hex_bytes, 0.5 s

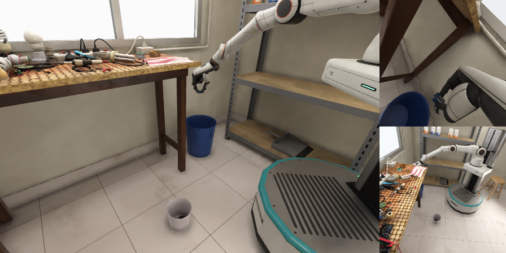R 76 377 1227, 2 98 21, -95 -5 32, 8, tips 23 45 176, 24 86 178, 9 64 89, -14 61 79, -31 60 72. Camera 899, 1 48 88, 100 -2 0

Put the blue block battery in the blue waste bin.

8097F784380680C81EFFF800800800800800800800800800800800800800800800
